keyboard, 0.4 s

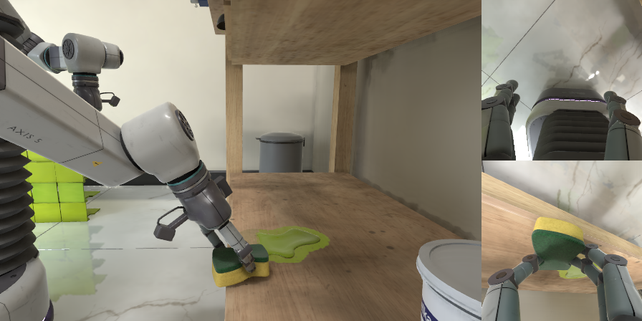R -7 242 442, 42 87 27, -53 0 85, 39, tips 0 -34 146, 12 24 147, -12 19 147. L -389 100 735, 0 100 0, 73 0 -68, 126, tips 0 75 145, 12 -74 147, -12 -74 147. Camera 278, 0 18 98, 100 0 0

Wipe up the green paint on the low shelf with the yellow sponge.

R> d10 f11 s14 e15 x13 thumb 0 -3 0 index 0 1 1 middle 0 3 0
